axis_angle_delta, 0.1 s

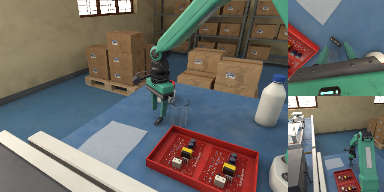R 455 -80 57, 0 0 -100, 87 -49 0, 49. Camera 182 468 419, 47 -76 -44, -85 -52 -1

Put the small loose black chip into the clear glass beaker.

position: 0.0 0.0 -0.6; rotation: 0.07 0.12 -0.99 0.1
